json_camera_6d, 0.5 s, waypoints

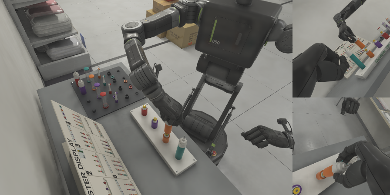R 91 88 716, -1 70 72, 93 27 -24, 22, tips 15 27 125, 23 65 125, 6 64 126, -10 43 56, -22 41 51. L 374 174 711, -80 49 35, 60 65 46, 0, tips 35 -65 102, 21 -42 64, 6 -40 64, -10 -38 59, -22 -37 55. Base. Camera 741, 2 -70 -72
{"right": {"position": [0.091, 0.088, 0.716], "rotation": [0.365, -0.664, 0.652, 0.931, 0.271, -0.245], "gripper": 0.022, "thumb": [0.015, 0.027, 0.125], "index": [0.023, 0.065, 0.125], "middle": [0.006, 0.064, 0.126], "ring": [-0.010, 0.043, 0.056], "little": [-0.022, 0.041, 0.051]}, "left": {"position": [0.374, 0.174, 0.711], "rotation": [0.007, -0.579, 0.816, 0.602, 0.654, 0.458], "gripper": 0.000, "thumb": [0.035, -0.065, 0.102], "index": [0.021, -0.042, 0.064], "middle": [0.006, -0.040, 0.064], "ring": [-0.010, -0.038, 0.059], "little": [-0.022, -0.037, 0.055]}, "base": [0.000, 0.000, 0.000]}

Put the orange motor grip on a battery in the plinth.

{"right": {"position": [0.090, 0.093, 0.722], "rotation": [0.367, -0.662, 0.654, 0.930, 0.272, -0.246], "gripper": 0.008, "thumb": [0.015, 0.043, 0.120], "index": [0.022, 0.058, 0.123], "middle": [0.005, 0.056, 0.123], "ring": [-0.010, 0.044, 0.056], "little": [-0.021, 0.041, 0.051]}, "left": {"position": [0.374, 0.174, 0.711], "rotation": [0.007, -0.577, 0.816, 0.602, 0.654, 0.458], "gripper": 0.000, "thumb": [0.035, -0.065, 0.101], "index": [0.021, -0.042, 0.064], "middle": [0.006, -0.040, 0.064], "ring": [-0.010, -0.038, 0.059], "little": [-0.022, -0.037, 0.055]}, "base": [0.000, 0.000, 0.000]}
